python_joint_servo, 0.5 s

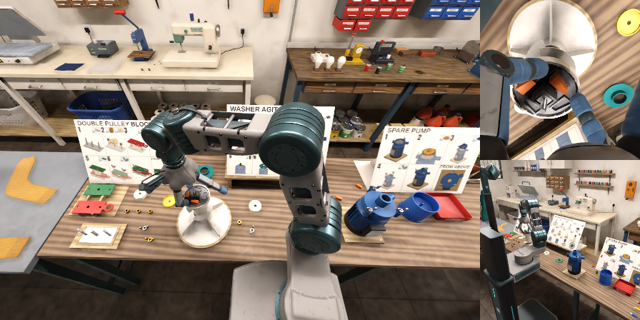R joints 4 -76 17 94 0 69 70, 345 359 218, 0 0 -100, 100 3 0, 43, tips 0 -31 157, 122 0 140, 0 31 157, -123 0 139. Torso joints 594. Base. Head 3 49. Camera 18 167 763, 66 3 -75, 5 -100 0
arm.servo_j([0.071, -1.332, 0.289, 1.643, 0.003, 1.212, 1.224])
arm.gripper.move(0.043)
arm.move_thumb(0.000, -0.031, 0.157)
arm.move_index(0.122, 0.000, 0.140)
arm.move_middle(0.000, 0.031, 0.157)
arm.move_ring(-0.123, 0.000, 0.139)
torso.move(0.594)
base.move(0.000, 0.000, 0.000)
head.move(0.052, 0.848)

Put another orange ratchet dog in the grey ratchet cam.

arm.servo_j([0.096, -1.331, 0.216, 1.659, 0.004, 1.269, 1.261])
arm.gripper.move(0.046)
arm.move_thumb(0.000, -0.032, 0.157)
arm.move_index(0.124, 0.000, 0.138)
arm.move_middle(0.000, 0.032, 0.158)
arm.move_ring(-0.124, 0.000, 0.138)
head.move(0.055, 0.848)
